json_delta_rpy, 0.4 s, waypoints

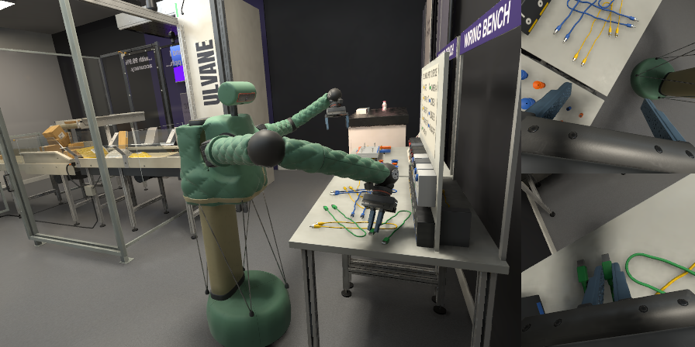R 781 -358 887, -18 -55 -82, -95 31 0, 14. L 517 458 1166, 13 -40 -91, -95 -32 0, 110. Base. Camera 859 -1398 1374, -42 87 -24, 91 41 -10

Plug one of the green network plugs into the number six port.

{"right": {"position": {"x": 16.0, "y": 57.7, "z": 30.0}, "rotation": {"roll": -0.5, "pitch": 0.3, "yaw": 28.8}, "grip": 0.00}, "left": {"position": {"x": -0.1, "y": 0.7, "z": -0.3}, "rotation": {"roll": 0.0, "pitch": -0.1, "yaw": 0.0}}, "base": {"forward": -0.1, "left": 0.0, "turn_left": 0.0}}
